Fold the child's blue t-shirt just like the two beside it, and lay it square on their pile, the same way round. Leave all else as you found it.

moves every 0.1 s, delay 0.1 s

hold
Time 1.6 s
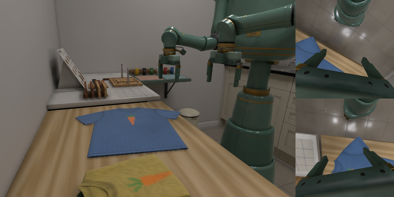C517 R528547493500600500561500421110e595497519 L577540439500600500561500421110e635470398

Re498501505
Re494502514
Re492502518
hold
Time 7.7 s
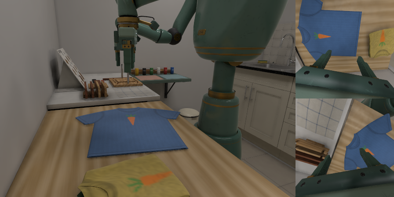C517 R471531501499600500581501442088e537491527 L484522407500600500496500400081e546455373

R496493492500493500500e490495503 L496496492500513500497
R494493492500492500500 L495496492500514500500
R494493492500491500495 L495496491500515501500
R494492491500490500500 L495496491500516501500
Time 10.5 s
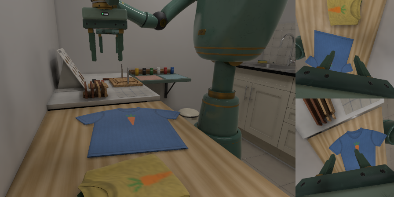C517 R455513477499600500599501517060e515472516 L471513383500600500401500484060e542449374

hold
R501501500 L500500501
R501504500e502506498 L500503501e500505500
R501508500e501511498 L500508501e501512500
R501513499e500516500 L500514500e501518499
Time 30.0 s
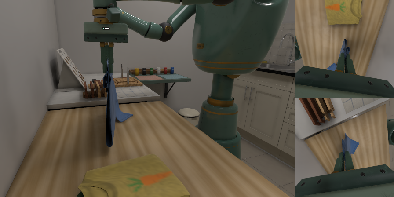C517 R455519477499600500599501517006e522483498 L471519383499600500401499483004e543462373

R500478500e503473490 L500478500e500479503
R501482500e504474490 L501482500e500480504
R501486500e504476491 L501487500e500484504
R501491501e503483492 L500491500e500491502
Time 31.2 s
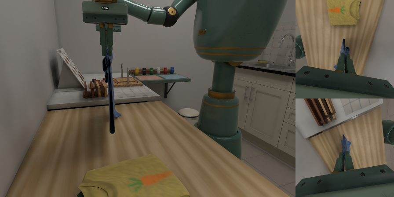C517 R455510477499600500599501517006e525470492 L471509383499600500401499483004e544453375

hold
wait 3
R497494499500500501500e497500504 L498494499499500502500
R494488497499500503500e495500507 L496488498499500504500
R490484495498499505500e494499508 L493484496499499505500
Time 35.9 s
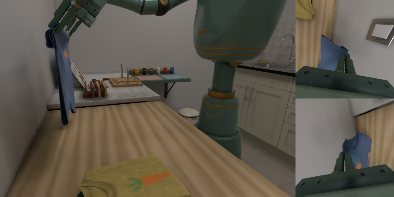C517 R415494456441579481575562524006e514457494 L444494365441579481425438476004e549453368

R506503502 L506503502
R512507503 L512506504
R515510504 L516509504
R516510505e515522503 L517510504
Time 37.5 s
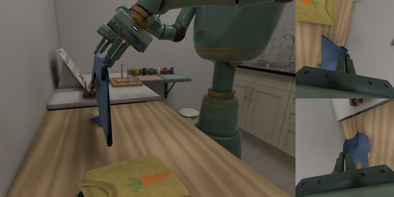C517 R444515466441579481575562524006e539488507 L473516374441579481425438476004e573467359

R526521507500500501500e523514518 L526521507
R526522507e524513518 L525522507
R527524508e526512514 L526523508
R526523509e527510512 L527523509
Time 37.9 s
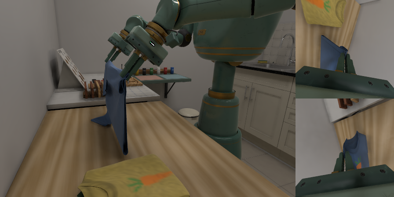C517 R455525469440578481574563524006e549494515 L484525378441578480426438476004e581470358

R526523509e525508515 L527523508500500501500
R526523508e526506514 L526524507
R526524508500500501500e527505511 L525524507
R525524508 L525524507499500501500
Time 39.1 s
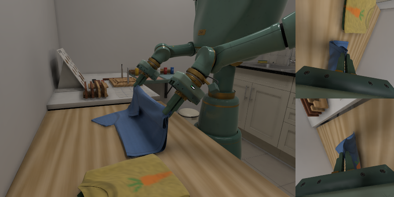C517 R488557480439577481573564524006e581499530 L517557388439577480427436476004e604481364

R513514505500500501500 L513512504
L505504502
hold
hold
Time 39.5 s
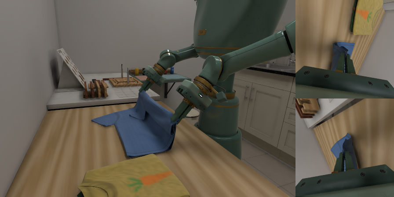C517 R492561482439576480573565524006e584498530 L521562390439577480427436476004e606482365

hold
hold
hold
R508508503 L508508503499500501500
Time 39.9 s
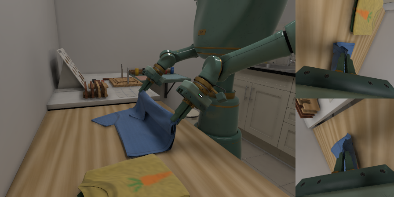C517 R492561482439576480573564524006e584498530 L521562390439577480427436476004e606482366

R517517505 L517517506
R521519506 L522521507500500501500
R521518506 L522520507
R520517506 L520518506
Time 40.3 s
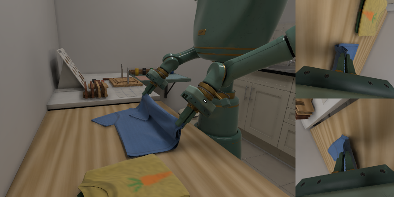C517 R499568484439576480573564524006e589498530 L528569392438576480428435477004e610485370

R519518506 L519517506
R518516506 L518516506
R518514506 L517514505
R517512505e507498504 L516512504
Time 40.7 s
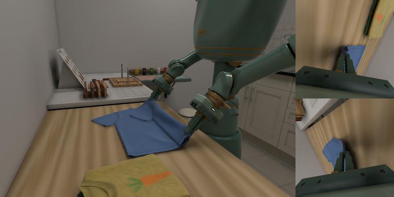C517 R507575486439576480573564524006e594496530 L536576395438576480428435477004e614487373

R516512505e504499507 L515512503
R513511505 L514511503
R511509504 L512509503
R508505502 L508505502
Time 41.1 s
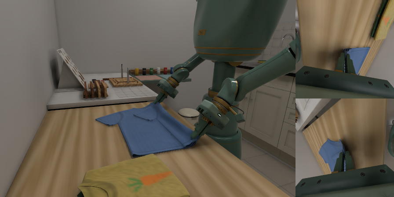C517 R513580489439576480573565524006e596496531 L542581397438576480428435476004e616488376

hold
hold
hold
hold
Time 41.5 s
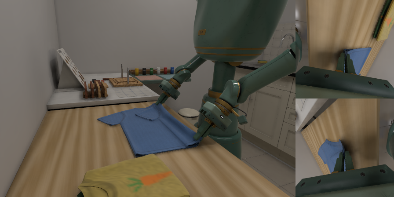C517 R514581489439576480573564524006e597495531 L543582397438576480428435476004e617488376

L500500500
R499500500
hold
hold
hold
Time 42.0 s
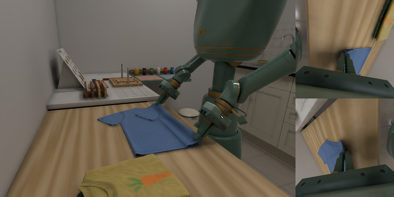C517 R514581489439576480573564524006e596496531 L543582397438576480428435476004e617488376

R500499500500500500506 L500500500500500500514
L500500500500500500508
hold
hold
R500500500500500500510 L500499500500500500510
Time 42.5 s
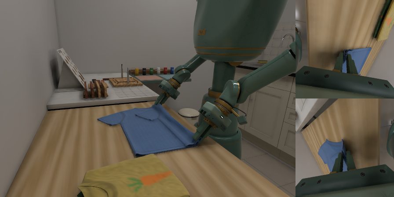C517 R514581489439576480573564524012e596496531 L543582397438576480428435476012e616488376

hold
hold
hold
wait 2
R502497503 L503498500
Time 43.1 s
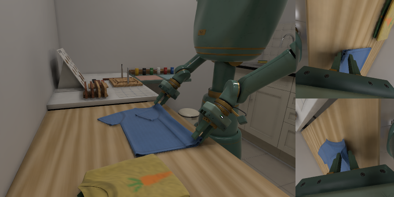C517 R514581489439577480573564524022e596496531 L543582397438576480428435476022e616488376

R505493506 L507493499e503495493
R507490510 L510489498
R507489513 L511488497
R506488514 L511488497
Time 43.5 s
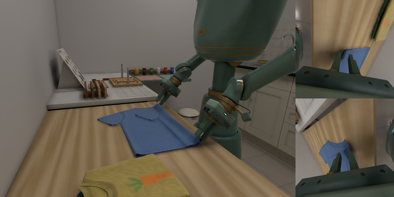C517 R516578492439577480573564524022e599495534 L547579396439576480427435476022e618486374

R507487514 L512488496
R505486511500500499503 L509487497500500499503
R502485507501500497500 L506484498501500497500
R500483504502500495505 L502482498501500495503
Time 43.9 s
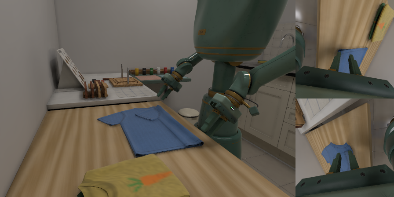C517 R518572497440577480574563524025e602492542 L551573395439577480427436476025e622482370

R500482502502500493500 L500481499502500493500
R500482501502500492504 L499482500503500492504
R498481500503500491500 L498482500503500491500
R493481498503500489503 L493481499503500489504
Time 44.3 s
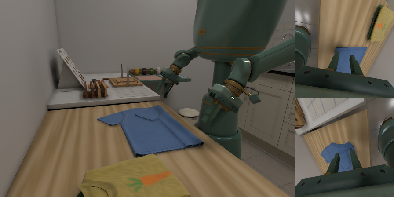C517 R518563498449585484581553526032e599492549 L551564395449585483420447474032e621476362

R487480494504500487500 L486480497504500487500
R480481491505500484505 L479481496504500485504
R475481488505500483500e444514490 L473481496505500483500
R478485490504500486500 L477485497504500485500
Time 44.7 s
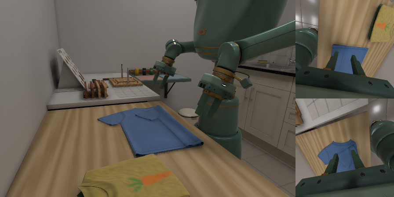C517 R512556495466593489589536529040e589496548 L545557394465593488412463471040e615474358

R489492495502500492500 L488492499
L497498500501500498500
hold
R500500500
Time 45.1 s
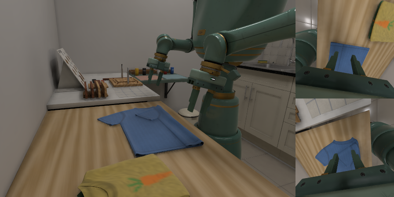C517 R509553493475597492592526530040e576498545 L540554393475596492408474470040e607474357

R494501496500500501503 L495501499500500500503
R485503490 L487502497500500499500
R478504485500500501496 L479504495501500497494
R473505481499500501500 L474506493501500496500
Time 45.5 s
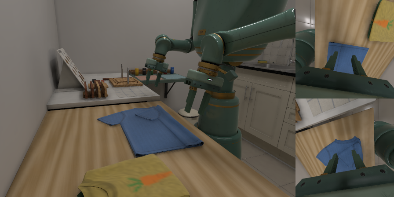C517 R503555489474596492592527530037e572499541 L535555392477597492408476470037e603475358

R470505478499500502500e475500477 L471506492501500497500
R467504475e471499475 L469506493501500497500
R465504472499500502495e470497471 L467506493501500496496
R464505471499500502500e470494469 L465506493501500495500
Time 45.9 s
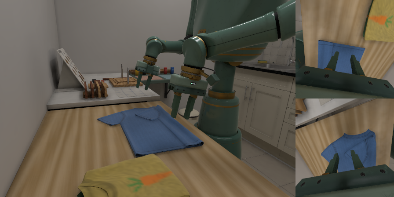C517 R489557478472596491591529530033e561499529 L522558388482598494406481470033e592478361

R463505472499500503500e473491464 L464506492501500496500
R464505473e475488461 L464506492501500496500
R467504474499500502497 L467505492501500496496
R469504475499500503500 L469504493501500497500
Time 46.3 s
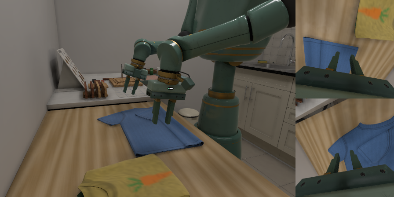C517 R474560466470595490590532529030e549493513 L507561384489599496405488470029e577479368

R472504478e469482480 L473503494501500498500
R476503482 L477503495501500498500
R484502488500500501500 L484502497500500498500
R494501494
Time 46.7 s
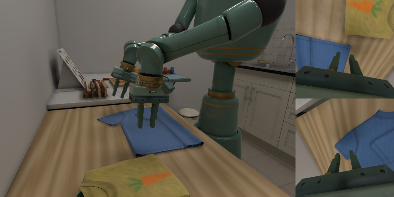C517 R464561458468594490589534529030e537486505 L497563382493600498405493470029e567478375

R500500499499500501503 L500499500500500500503
L502499500
R500499500500500500495 L501499500500500501496
L500500500
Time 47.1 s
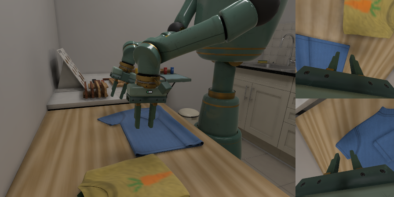C517 R464561458467594489589535529031e537486504 L497562382493600498405493470032e566478375

hold
hold
hold
hold
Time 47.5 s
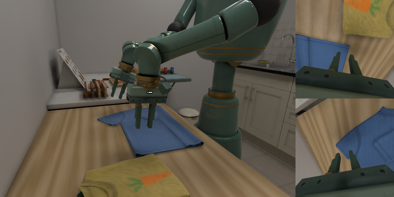C517 R464561458467594489589534529028e537485504 L497563382492600498405492470028e567478375

hold
R501500501
hold
hold
hold
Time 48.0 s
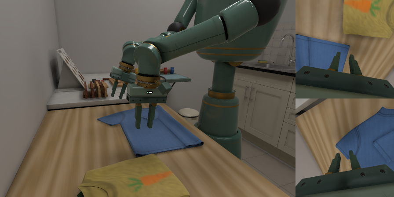C517 R464561458467594489589534529028e537486504 L497563382492600498405492470028e567478375

hold
L500499500
Re502505502 Le499501497
Re503509503
R501499500e503512504 Le501506495
Re503512503 L500499500e501507495
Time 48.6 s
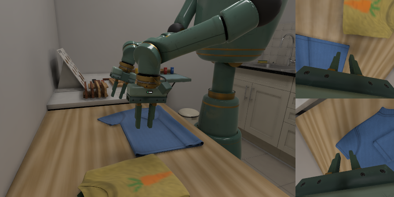C517 R464561458467594489589534529028e538489505 L497563382492600498405492470028e567479373

Re503514503 Le501508494
Re502516504 L500499500e502510493
Re502518505 Le502511493
Re501519505 Le502512492
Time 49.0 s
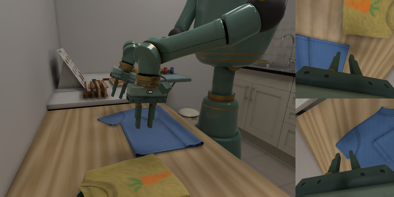C517 R464561458467594489589534529028e539495507 L497562382492600498405492470028e568483370

Re501520504 Le501512492
R500499500e500521504 Le501513491
Re499522504 Le501514491
Re498522505 Le501515491
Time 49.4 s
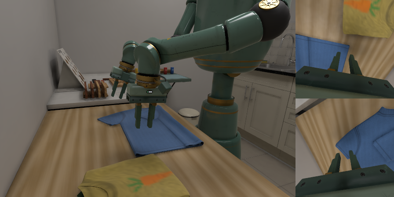C517 R464561458467594489589534529028e539504509 L497562382492600497405492470028e569489366

Re497522504 Le500515491
Re497522504 Le499514491
Re496522504 L500499500e499515491
Re495522504 Le499515492
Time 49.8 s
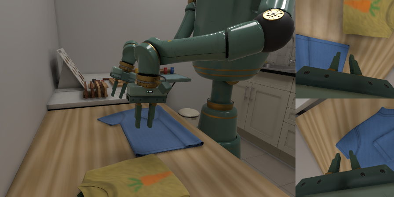C517 R464561458467594489589534529028e538512510 L497562382492600497405492470028e569494363

R500500500500500500500e494521504 Le498514492
Re493520503 Le498514492
Re492520503 Le497513492
Re491520503 Le497514492
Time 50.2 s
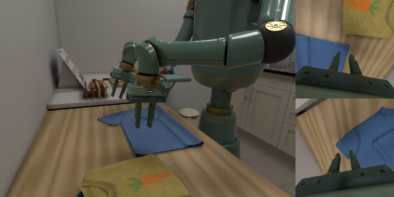C517 R464561458467594489589535529028e535523512 L497562382492600498405492470028e569501358

Re490520503 Le497514492
Re489519503 Le496513492
Re488518503 Le496513493
Re488518504 Le496513493
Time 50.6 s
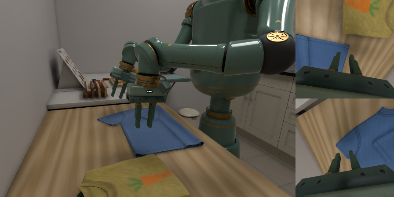C517 R464561458467594489589535529028e530531513 L497562382492600498405492470028e568507355

Re487518504 Le495513493
Re486517504 Le495512493
Re485516504 L501501500e495511493
Re486514504 Le495510493
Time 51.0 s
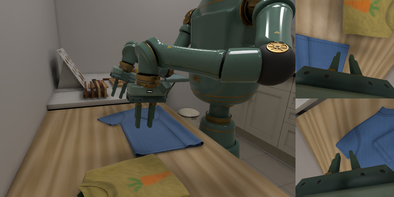C517 R464561458467594489589535529028e524539515 L497562382492600497405492470028e566512351

R500500500e487511503 Le495509495
Re489508503 Le496507496
Re492507502 Le496505497
R501501500e493506502 Le496505498
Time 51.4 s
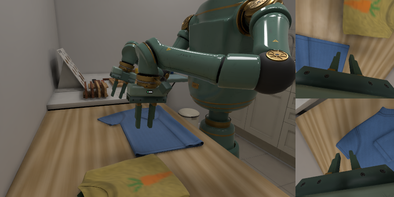C517 R464561458467594489589535529028e520543516 L497562382492600498405492470028e565515349

Re494505502 L500501500
hold
hold
hold
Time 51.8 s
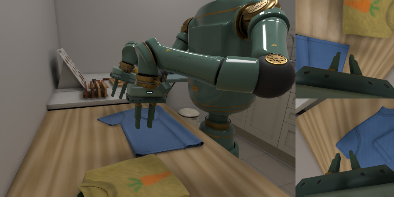C517 R464561458467594489589535529028e518544516 L497563382492600498405492470028e564516349

hold
hold
R488510494503500492500 L498509501500500498500
R476520488505500485500 L496518501501500496500
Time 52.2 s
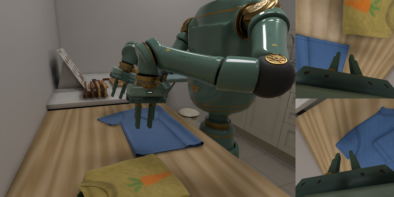C517 R462563457471595491591530530028e517542514 L497564382493600498405493470028e564517349

R473524486505500483500 L494523500501500496500
R476523489504500485500 L495522499501500497500
R482521491503500488500 L498520501
R488521493502500491500e488476477 L499519502500499499500
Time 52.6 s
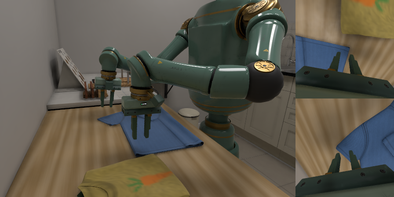C517 R452573452494600498595506531028e510530499 L494573382498600499405498470028e562521353

R492521495501500495500e492484484 L499520502500500499500
R495521498501500498500 L499520501
R498520499 L499519501500500500500
R500519500500500500500 L500518500
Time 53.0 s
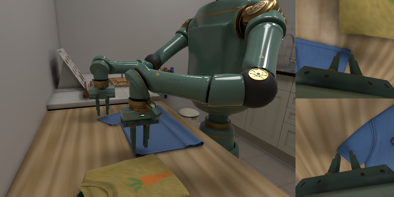C517 R450581450500600500595500531028e508525495 L494581382500600500405500470028e562524355

R500514499 L501514499
R500508500 L500508499
R500504500 L500504500
R501504501 L500504501
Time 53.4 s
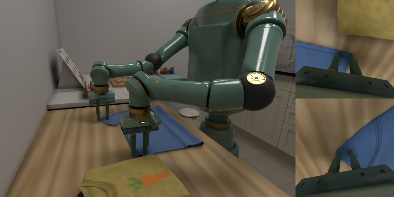C517 R450586450500600500595500531028e508524493 L494586382500600500405499469028e562527357

hold
hold
R502504501500500500495 L501504501500500500495
R502504501500500500490 L502503501500500500490
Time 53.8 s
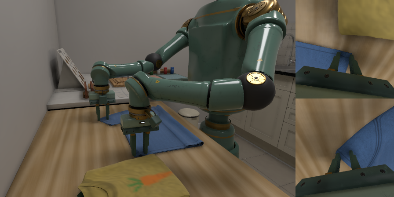C517 R450586450499600500595501531023e508524493 L494586382500600499405500469023e562527357

R503504501 L503503501
R503504502500500499497 L502504500500500500497
R504503502 L503504501
R504503502501500499496 L503504501500500500496
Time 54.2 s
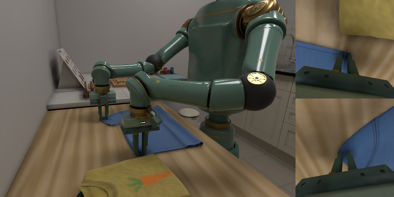C517 R451586450499600499595501531015e509526494 L494586382500600499405499469015e562527357

L504504501
R503503501500500500497 L504504501500500500497
R503503502 L505504501
R503503502500500499497 L504504500500500500497
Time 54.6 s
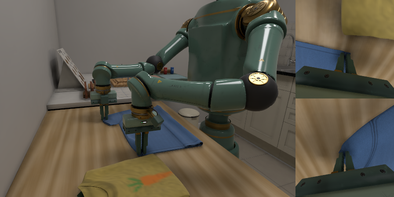C517 R451586450499600499595501531007e510527494 L495586383499600499405499469007e563527356

R504503502 L504504500
R504503502501500499507 L504504500500500499504
hold
hold
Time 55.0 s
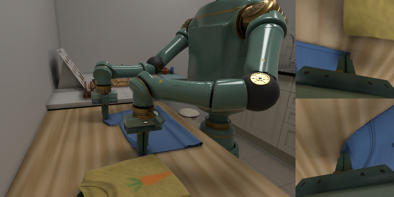C517 R452586451499600500595501532004e510528495 L496586383499600499405499469003e564527356

hold
R501503500500501500495 L502504500500500500495
hold
hold
hold
